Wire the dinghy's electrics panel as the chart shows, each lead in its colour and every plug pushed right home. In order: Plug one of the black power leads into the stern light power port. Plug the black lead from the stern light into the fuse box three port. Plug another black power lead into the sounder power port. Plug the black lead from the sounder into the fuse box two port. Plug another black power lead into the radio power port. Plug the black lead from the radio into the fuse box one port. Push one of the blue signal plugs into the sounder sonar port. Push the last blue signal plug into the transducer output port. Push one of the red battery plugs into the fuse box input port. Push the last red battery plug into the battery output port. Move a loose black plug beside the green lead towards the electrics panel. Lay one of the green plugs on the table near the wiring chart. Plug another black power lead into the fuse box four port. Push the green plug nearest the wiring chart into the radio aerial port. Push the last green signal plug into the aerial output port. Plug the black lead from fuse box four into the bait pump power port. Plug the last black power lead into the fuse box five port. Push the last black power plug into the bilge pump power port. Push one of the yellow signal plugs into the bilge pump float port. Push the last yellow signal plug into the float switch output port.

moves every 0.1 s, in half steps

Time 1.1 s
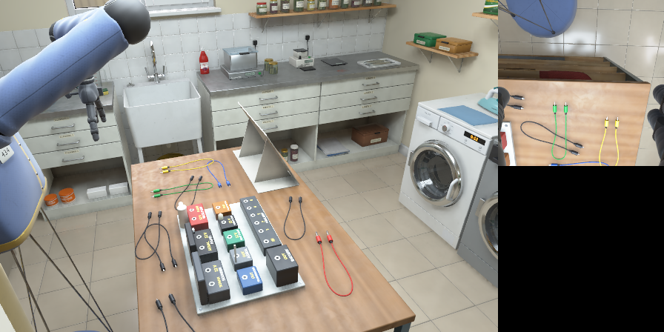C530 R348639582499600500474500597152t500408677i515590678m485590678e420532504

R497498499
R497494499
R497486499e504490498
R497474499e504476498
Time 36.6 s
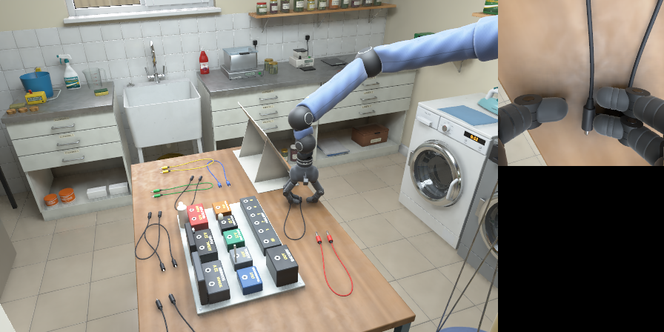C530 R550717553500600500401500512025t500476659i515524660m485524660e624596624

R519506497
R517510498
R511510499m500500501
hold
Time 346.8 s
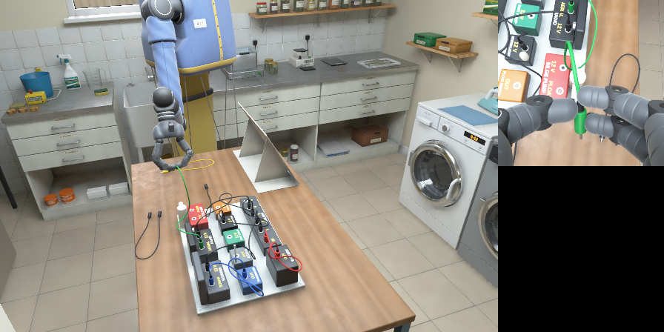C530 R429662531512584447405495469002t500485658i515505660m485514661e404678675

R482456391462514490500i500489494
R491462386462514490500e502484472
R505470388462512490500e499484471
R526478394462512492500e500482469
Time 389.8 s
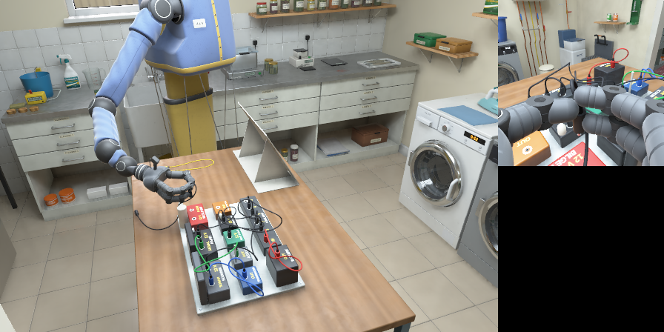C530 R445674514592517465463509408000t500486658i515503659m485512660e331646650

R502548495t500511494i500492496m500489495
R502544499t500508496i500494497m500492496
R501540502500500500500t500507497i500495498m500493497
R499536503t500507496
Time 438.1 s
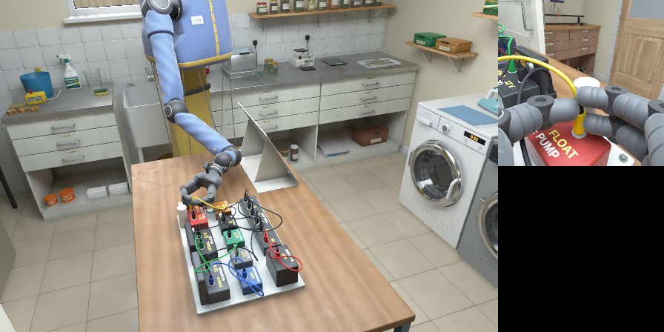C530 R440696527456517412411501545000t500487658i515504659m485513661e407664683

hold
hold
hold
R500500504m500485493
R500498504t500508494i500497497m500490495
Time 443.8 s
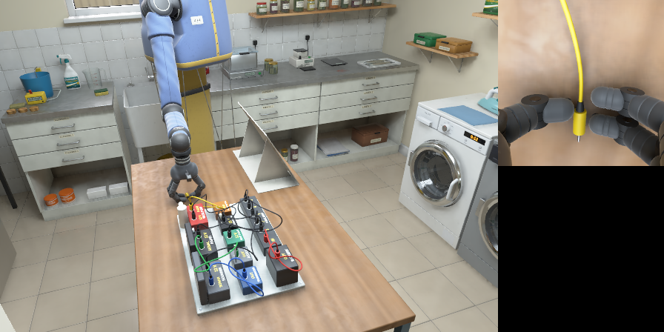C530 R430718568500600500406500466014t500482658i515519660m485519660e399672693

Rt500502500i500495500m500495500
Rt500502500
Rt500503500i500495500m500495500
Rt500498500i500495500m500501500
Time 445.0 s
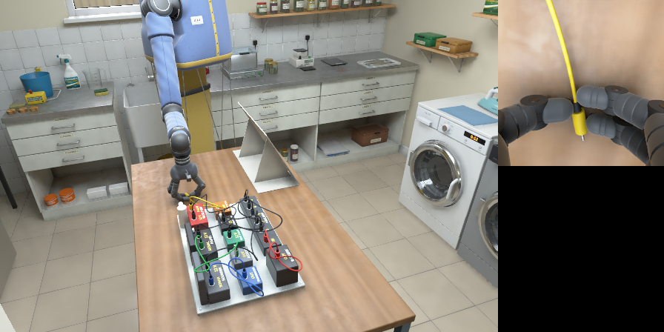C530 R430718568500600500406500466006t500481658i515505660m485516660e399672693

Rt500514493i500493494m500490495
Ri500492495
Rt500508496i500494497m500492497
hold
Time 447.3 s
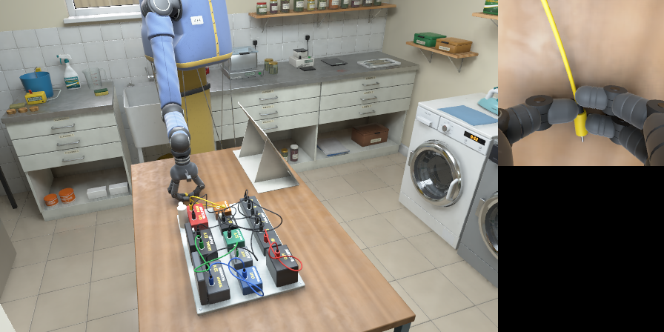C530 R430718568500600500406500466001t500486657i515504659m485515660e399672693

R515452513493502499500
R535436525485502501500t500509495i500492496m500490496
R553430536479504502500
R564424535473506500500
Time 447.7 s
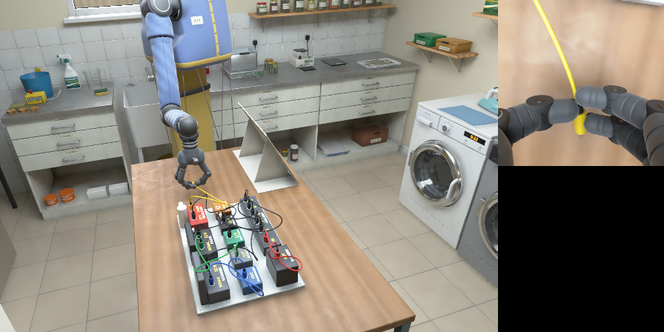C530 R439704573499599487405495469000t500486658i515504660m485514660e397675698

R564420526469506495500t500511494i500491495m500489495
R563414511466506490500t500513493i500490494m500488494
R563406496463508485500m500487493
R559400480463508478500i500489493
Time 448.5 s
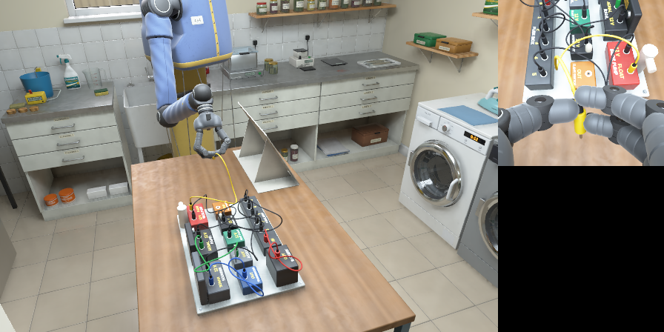C530 R463664561517573434402508482000t500486658i515503660m485514660e391677702

R520422419453512472500
R514432411453514472500e516500501
R511444405451514473500e517498498
R511466405448516481500e508494489
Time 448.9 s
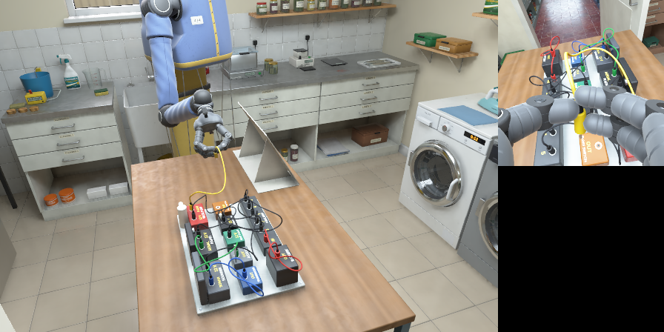C530 R466651540521543412403521487000t500486658i515503660m485514660e394676700

R511492414446518491500e505490482
R507536441453520503500e506494490
R500574473464520513500e511500504
R493588504479514512500e507510519
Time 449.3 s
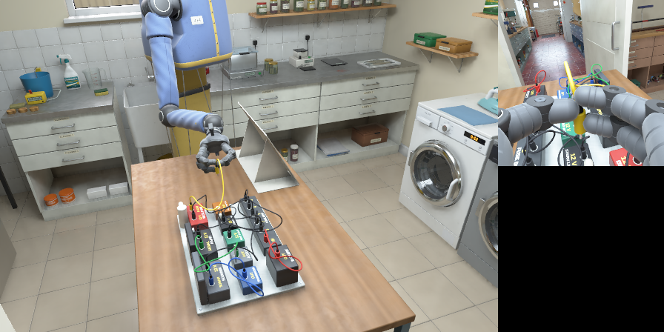C530 R467661528508517402401515495000t500486658i515503660m485513660e395675698

R489590523488508508500e500514527
R488586526t500512493i500491494m500489494e495514527
R491578522498502501500t500511494i500492495m500490495e499510521
R495572513498502501500t500510495i500493496e506504513
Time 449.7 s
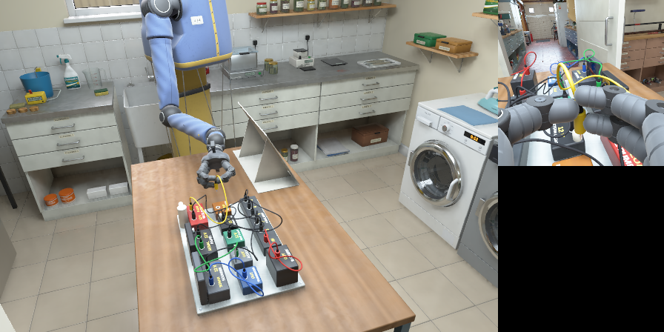C530 R465679533505514401401512497000t500486658i515503660m485513660e394679705

R499564507499502503500e509502505
R500556504e509500500
R500544504e506500499
R500524504
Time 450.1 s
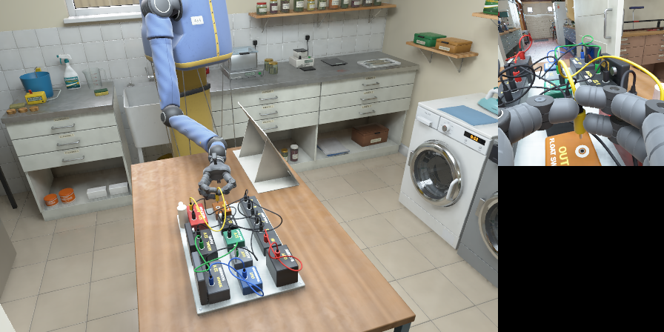C530 R465691533504513401401511497000t500486658i515503660m485513661e395679707

hold
hold
hold
hold
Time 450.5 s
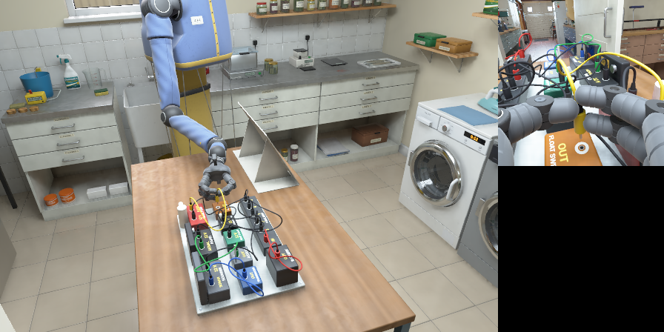C530 R465692533504514401401511497000t500486658i515503661m485513661e395679707

R501504506
R500512509499500498500
R501512506
R501508502
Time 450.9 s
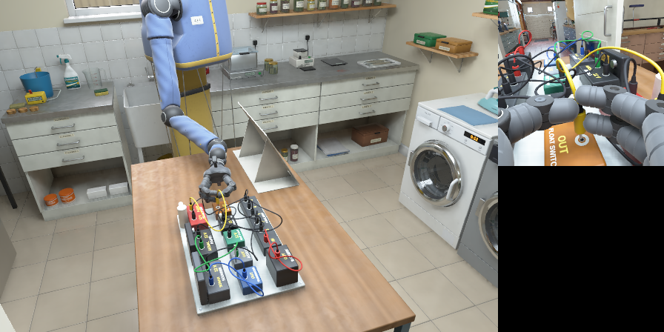C530 R465695534504513401401512497000t500486658i515503661m485513661e395680708

R500506500
R498508501
R499508503502500499500
R502508504
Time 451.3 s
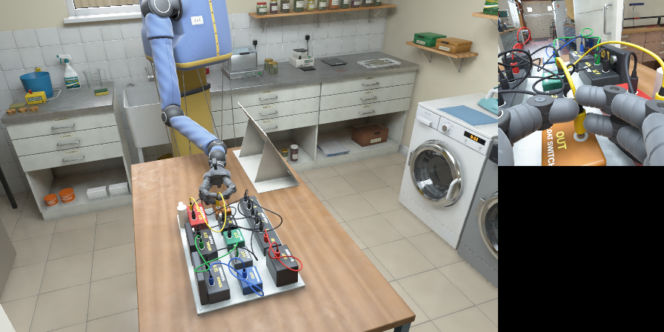C530 R465697533504514401401512498000t500486658i515503661m485514661e396680707

R500510504t500511494i500491494
R500512504501500502500t500512493i500490493m500488494
R500512504503500501500t500513492i500489493m500487493
R499514503t500514492
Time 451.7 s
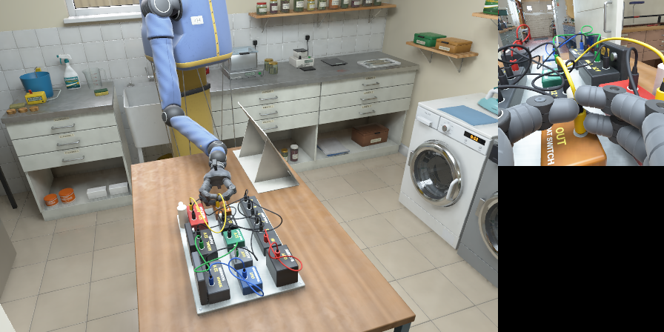C530 R465698533504514401401512498000t500486658i515503661m485514661e396680707

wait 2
R500506504
hold
Ri500489493
R499502503t500509494i500495495m500491495
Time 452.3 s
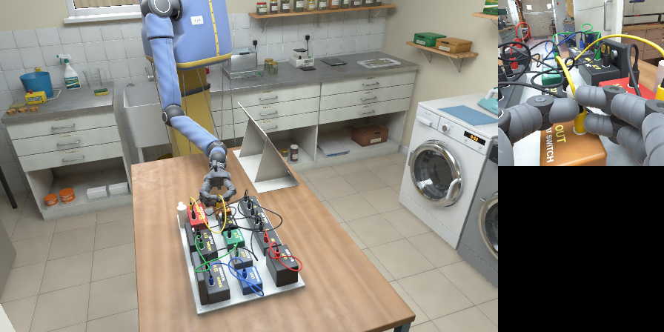C530 R465699533504515401401512498000t500486659i515503660m485514661e397680707

R499500503t500500499i500507499m500499498
Rt500494500i500510499m500505499
R498498505t500493500i500515499m500506499
R498490514t500492501i500513500m500506500
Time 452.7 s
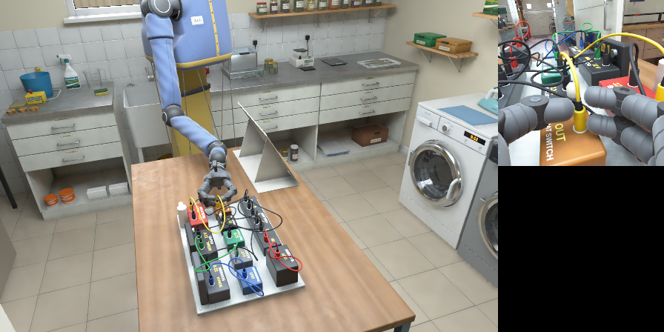C530 R465699534504515401401512498013t500481658i515515659m485518660e397680708

R497478526t500496500i500508500m500503500
R499464534t500499500i500503501e482506513
R499452538t500501500
R498446541
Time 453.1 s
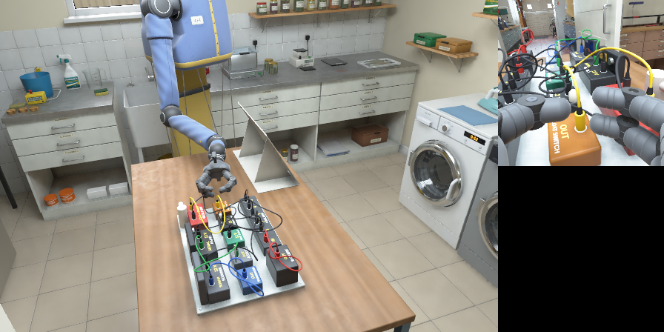C530 R464691541504515401401512498019t500479659i515520660m485520660e393682712

R499442543501500502500i500499500m500499500
R498442550
R496442555500498504500e476510523
R495448554500498504500e474508519
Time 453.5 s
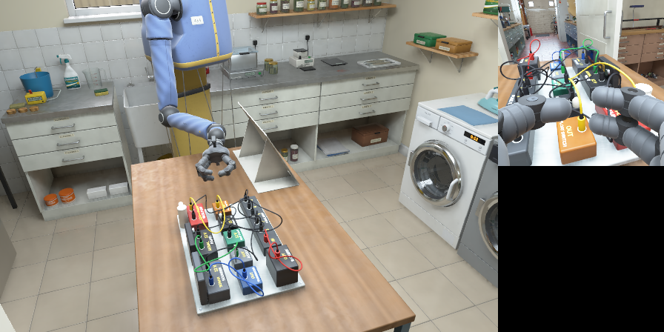C530 R463680552505517402401510497018t500479659i515519660m485519660e389684719

R495458545502500504500
R500476527501500502500
R500490509
hold
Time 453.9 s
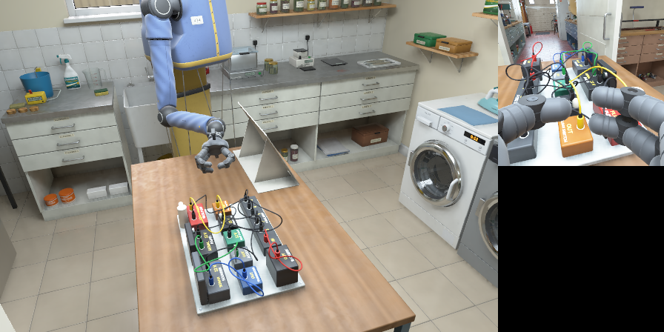C530 R463676556505518402400509496018t500479659i515519660m485519660e387685721

hold
R492484506500498500500t500496500i500504500m500505500
R486468512504498500500t500487500i500513500m500513500
R481462511507498501500t500483504i500521509m500521509
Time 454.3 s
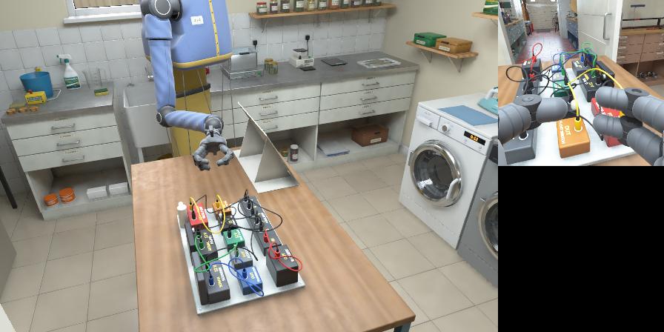C530 R461672557506520402400509495032t500472659i515526660m485526660e385685722

R482464509507496501500t500481514i500521516m500521516
R484468508504496500500t500475517i500526516m500526516e480496490
R487472506504498500500t500473513i500526510m500527510e483496488
R492482506t500471505i500527503m500527503e491498491
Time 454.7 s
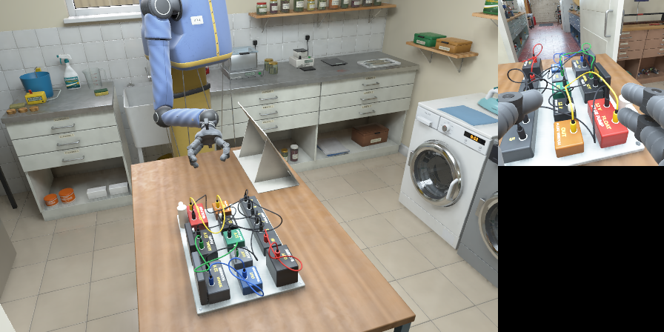C530 R458666558508524403401509494094t500442676i515558678m485558678e381685721

R497492504t500479501i500521501m500520501e498498496
Rm500512500
Rt500494500
hold
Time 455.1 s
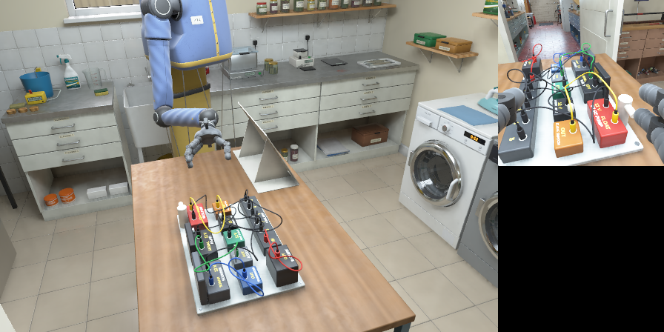C530 R458666558508524403401509494127t500425677i515574679m485574678e381685721

hold
hold
hold
hold
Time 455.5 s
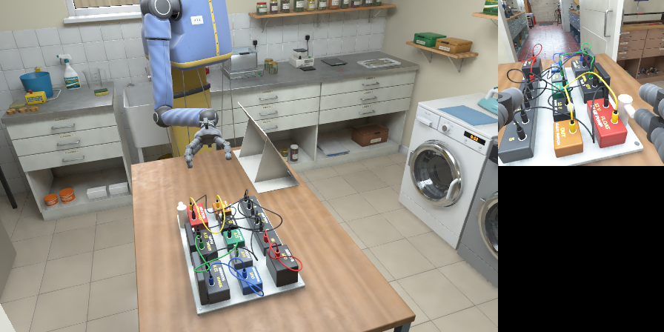C530 R458666558508524403401509494128t500424677i515574679m485574678e381685721

hold
hold
hold
hold
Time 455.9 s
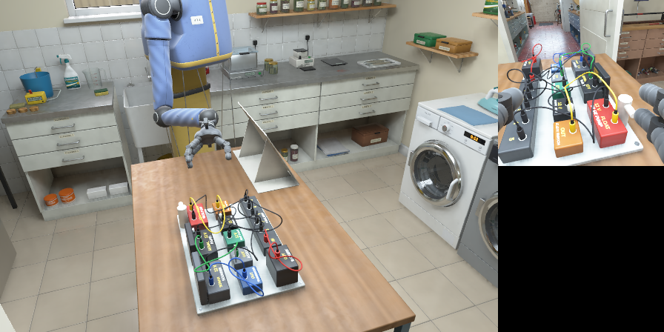C530 R458666558508524403401509494128t500424677i515574679m485574678e381685721

done
